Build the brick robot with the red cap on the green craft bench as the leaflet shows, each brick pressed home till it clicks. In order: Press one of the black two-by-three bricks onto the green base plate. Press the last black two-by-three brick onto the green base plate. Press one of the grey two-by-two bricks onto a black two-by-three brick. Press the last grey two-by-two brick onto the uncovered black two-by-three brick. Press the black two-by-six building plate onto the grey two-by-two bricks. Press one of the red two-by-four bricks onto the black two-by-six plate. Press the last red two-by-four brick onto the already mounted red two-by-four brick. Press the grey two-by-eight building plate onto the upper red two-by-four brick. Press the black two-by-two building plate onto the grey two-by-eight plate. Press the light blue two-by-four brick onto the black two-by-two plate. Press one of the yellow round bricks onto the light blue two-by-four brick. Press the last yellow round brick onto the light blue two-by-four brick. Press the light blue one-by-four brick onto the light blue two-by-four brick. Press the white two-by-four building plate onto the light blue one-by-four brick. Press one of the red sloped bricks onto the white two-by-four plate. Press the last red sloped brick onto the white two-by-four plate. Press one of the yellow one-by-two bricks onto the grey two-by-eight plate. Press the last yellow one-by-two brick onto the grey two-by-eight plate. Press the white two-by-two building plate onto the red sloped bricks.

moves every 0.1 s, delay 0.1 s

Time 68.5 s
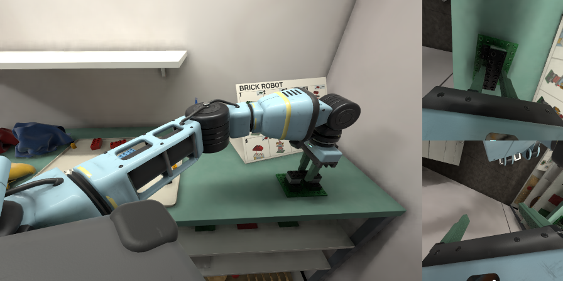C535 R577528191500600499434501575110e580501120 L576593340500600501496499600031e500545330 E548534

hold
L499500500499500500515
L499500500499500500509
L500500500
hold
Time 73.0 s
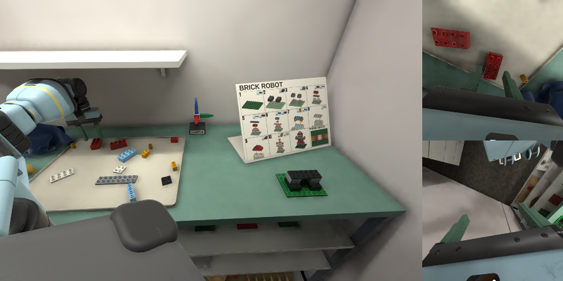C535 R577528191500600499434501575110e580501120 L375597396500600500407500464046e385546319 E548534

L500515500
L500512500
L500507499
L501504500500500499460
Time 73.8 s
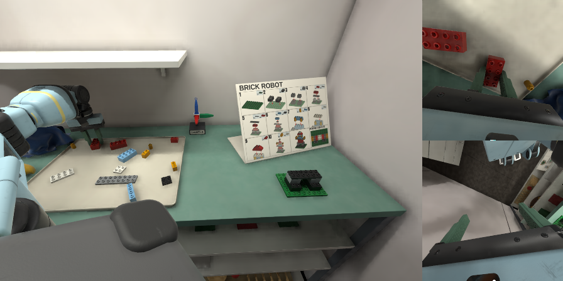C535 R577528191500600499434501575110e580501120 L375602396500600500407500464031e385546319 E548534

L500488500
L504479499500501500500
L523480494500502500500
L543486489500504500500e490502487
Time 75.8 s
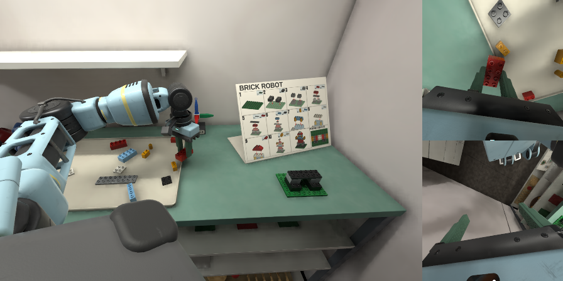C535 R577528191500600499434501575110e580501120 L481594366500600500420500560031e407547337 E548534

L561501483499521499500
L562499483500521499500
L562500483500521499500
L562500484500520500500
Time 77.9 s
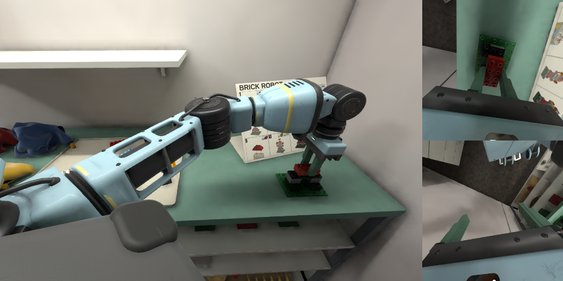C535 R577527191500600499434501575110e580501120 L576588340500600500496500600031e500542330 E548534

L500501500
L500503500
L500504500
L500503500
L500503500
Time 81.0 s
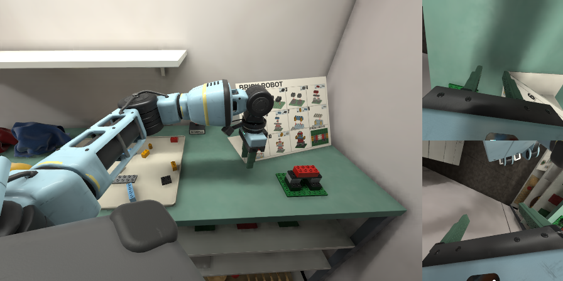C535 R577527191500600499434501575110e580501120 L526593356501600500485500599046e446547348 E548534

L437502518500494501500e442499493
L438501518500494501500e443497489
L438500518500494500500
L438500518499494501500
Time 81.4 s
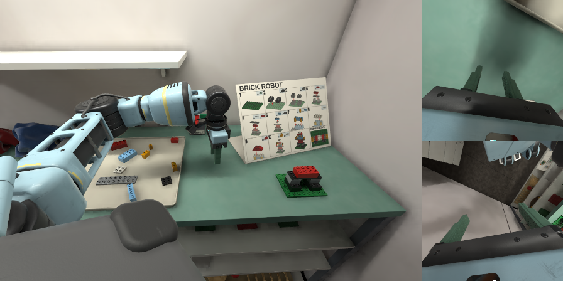C535 R577528191500600499434501575110e580501120 L502595364501600500478500598046e427547346 E548534

L437499519500494501500
L437500519500494500500
L437500518500494500500
L438500518500494501500
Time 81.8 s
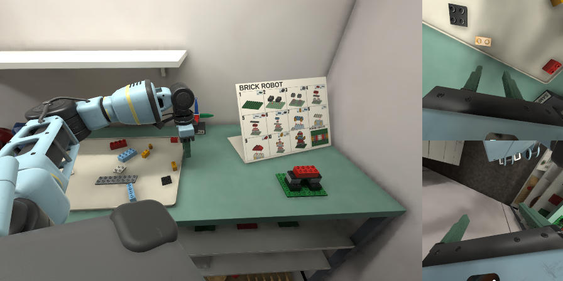C535 R577527191500600499434501575110e580501120 L475594372501600500470500595046e406547337 E548534

L438500519500495501500
L438500518500495500500
L437500518500495500500e475501480
L438499518500495501500
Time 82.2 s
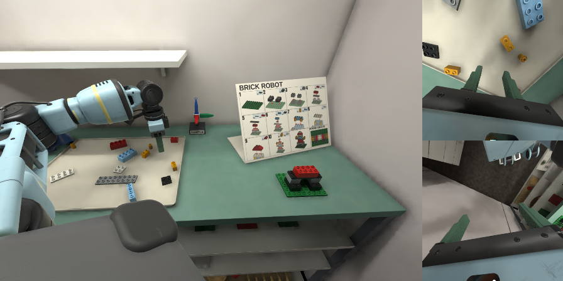C535 R577527191500600499434501575110e580501120 L448595380501600500462500592046e392546327 E548534

L439500519500496501500
L438500519500496500500
L440500518500496500500
L444500516
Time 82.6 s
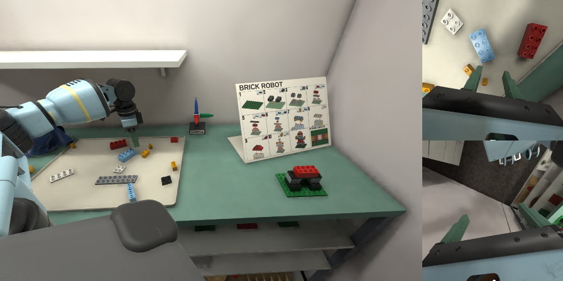C535 R577527191500600499434501575110e580501120 L421594388501600499456501590046e385546320 E548534

L456502513501499501500
L470504509
L484504505
hold
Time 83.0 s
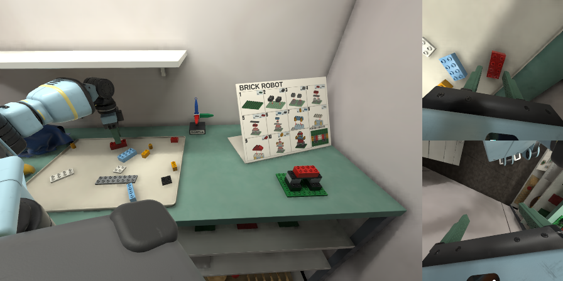C535 R577527191500600499434501575110e580501120 L401595393500600500454500589046e384545318 E548534

L500501501
hold
hold
L500500500
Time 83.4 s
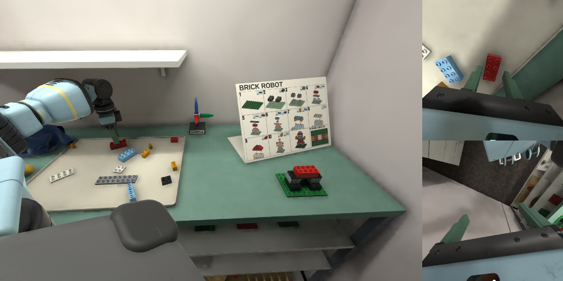C535 R577527191500600499434501575110e580501120 L400596394500600500454500589046e384545318 E548534

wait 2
L502504499e499504499
L503508499
L502512499
L500515499
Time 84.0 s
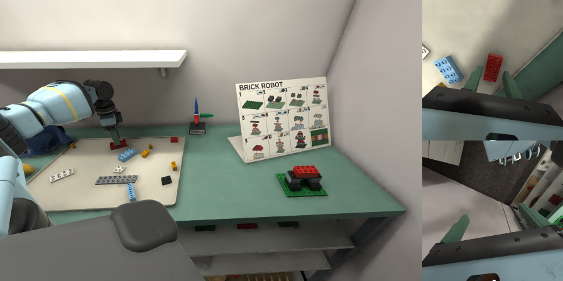C535 R577527191500600499434501575110e580501120 L401598394500600500454500589046e384546318 E548534

L500511500
L500505500500500500460
L501502500500500500460
L500500500500500500462
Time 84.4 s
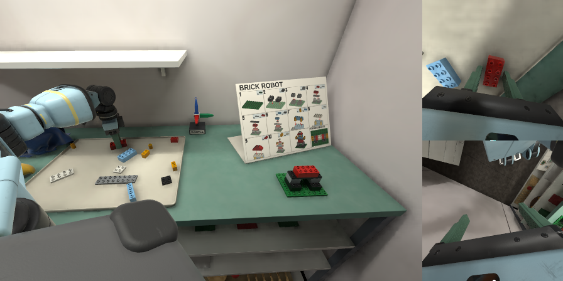C535 R577527191500600499434501575110e580501120 L401602394500600500454500589032e384546318 E548534

L500500500
L500498500
L500488500
L504478499
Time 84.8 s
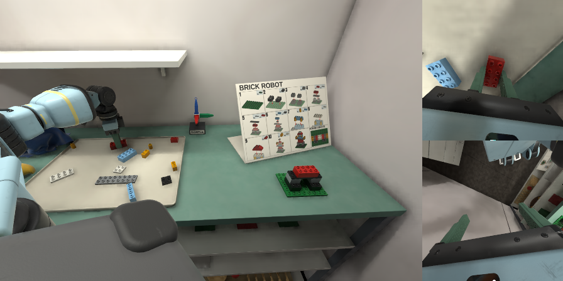C535 R577527191500600499434501575110e580501120 L401601394500600500454500589031e384546318 E548534

L523479494
L545487487500501500500
L558494483500502500500
L561498482499503500500
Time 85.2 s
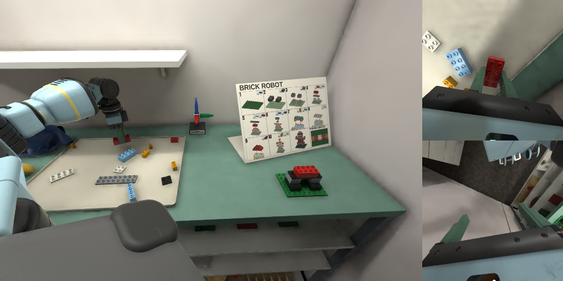C535 R577527191500600499434501575110e580501120 L411594391500600501454499589031e384545318 E548534

L563500482499504499500
L563501481499504499500
L563501481500505499500
L563500482500505500500
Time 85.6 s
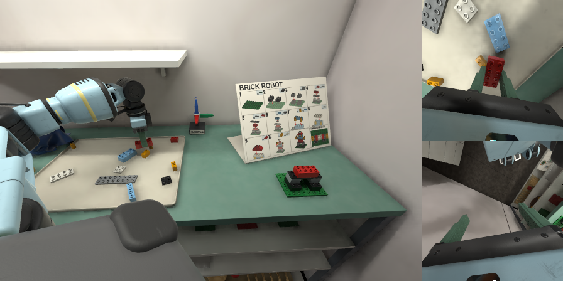C535 R577527191500600499434501575110e580501120 L437594383500600500459500591031e388545323 E548534

L562500482500505500500
L562500482500505499500
L562500482500506499500e534502524
Re500500499 L562501482499506500500e539499524
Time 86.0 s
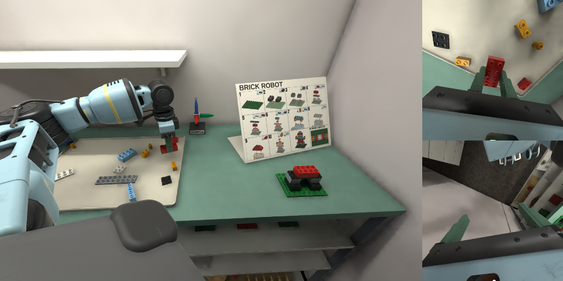C535 R577527191500600499434501575110e580501120 L468594374500600500467500594031e404547336 E548534

L563500482500506500500
L562500482500506500500
L561500482500506499500
L562500482500506499500
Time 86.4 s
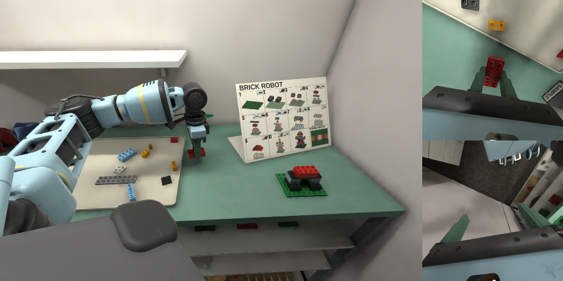C535 R577528191500600499434501575110e580501120 L495594366499600500476500597031e424547345 E548534

L562500482500505500500e556498512
L563499481500505500500
L562494481500506499500
L561490481500506499500
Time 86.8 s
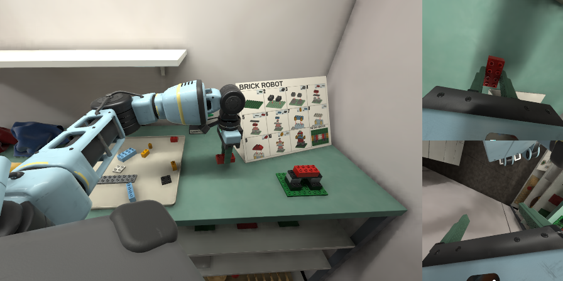C535 R577527191500600499434501575110e580501120 L522592357499600500484500599031e449545348 E548534

L560486482500505499500
L560483482501504500500e560489488
L560481481501504500500e561486483
L559482481501504499500e558487479
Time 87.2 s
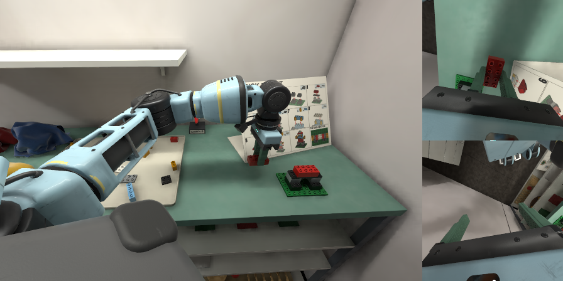C535 R577528191500600499434501575110e580501120 L548587350499600500491500600031e475543343 E548534

L554487482500503499500e553491476
L549487485500502499500
L539493488
L528500491
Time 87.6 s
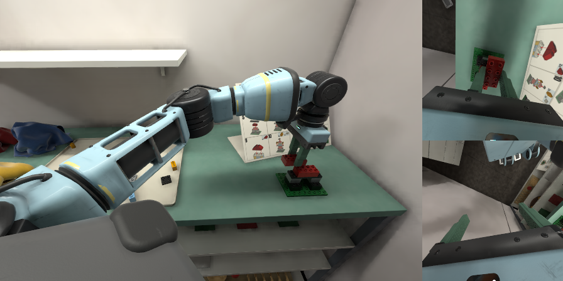C535 R577527191500600499434501575110e580501120 L568580342500600499495501600031e492539335 E548534

L515506496
L506508499
hold
L500502500500501500500
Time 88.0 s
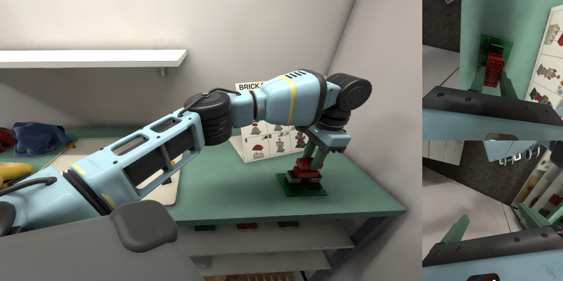C535 R577527191500600499434501575110e580501120 L576582340500600500495500600031e500539329 E548534

hold
hold
hold
L500501500
L500503500500501500500
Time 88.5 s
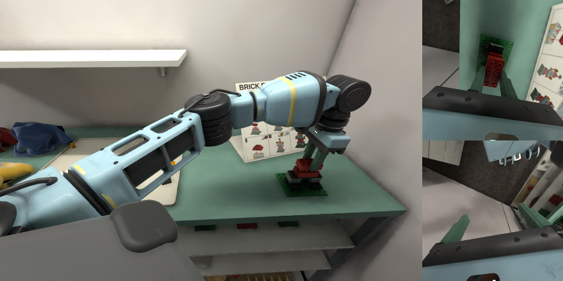C535 R577527191500600499434501575110e580501120 L576582340500600500496500600031e500539329 E548534

L500503500
L500503500
L500503500
L500504500
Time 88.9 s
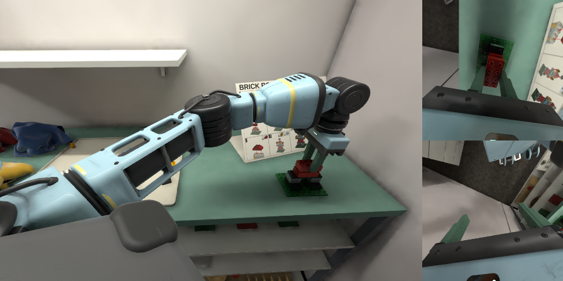C535 R577527191500600499434501575110e580501120 L576584340500600500497500600031e500540329 E548534

L500509500
L500514500
L500515500
L500511500
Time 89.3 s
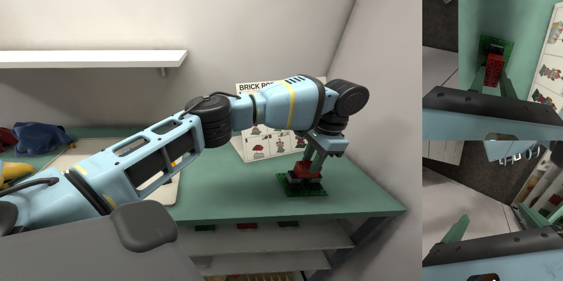C535 R577527191500600499434501575110e580501121 L576585340501600500497500600031e500541330 E548534

L500505500
L500501500
L500500500
hold
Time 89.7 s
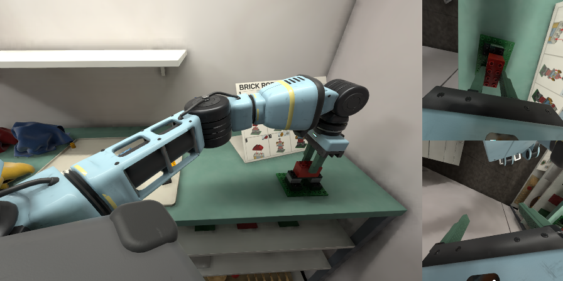C535 R577527191500600499434501575110e580501120 L576585340500600500497500600031e500541329 E548534

hold
L499500500500500500515
L499500500500500500509
hold
hold
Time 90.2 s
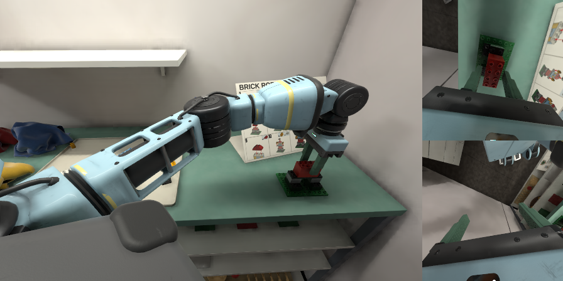C535 R577527191500600499434501575110e580501120 L576585340500600500497500600040e500541330 E548534

hold
hold
L500494500
L498483500
L487482500e488487508
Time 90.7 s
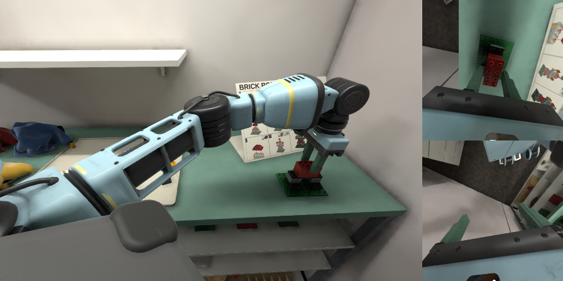C535 R577527191500600499434501575110e580501120 L575581340500600500497500600040e500539329 E548534

L468491499e467495523
L454501499500500500503e453503530
L445510499499500501500
L441510498
